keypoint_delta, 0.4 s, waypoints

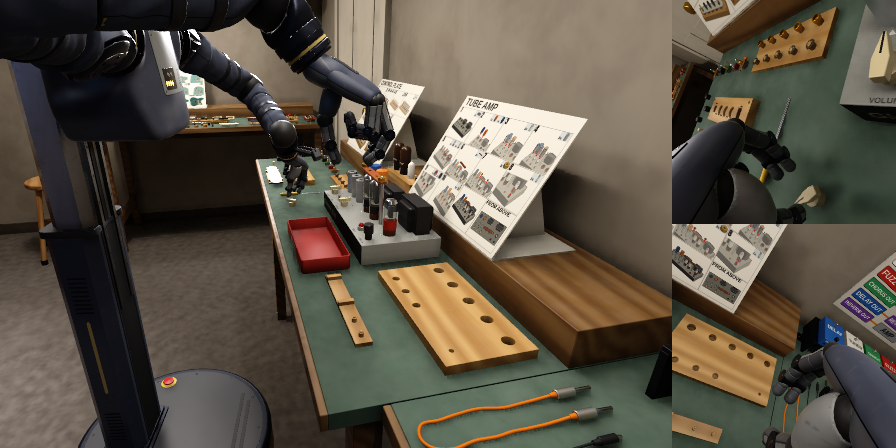R 23 138 589, 0 100 0, 100 0 6, 30, tips 15 24 124, 23 69 125, 6 70 125, -10 40 66, -21 39 60. L -131 401 1238, -24 97 10, -42 0 -91, 31, tips 14 -24 125, 24 -70 125, 6 -69 125, -10 -40 66, -21 -39 60. Base. Camera 450, 0 38 92, 100 0 0

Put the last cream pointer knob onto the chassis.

R500500500495500499504500500t500500500i500501500m500501500r500500500l500500500 L497518498504501489488501494t500500500i500500500m500500500r500500499l500500499
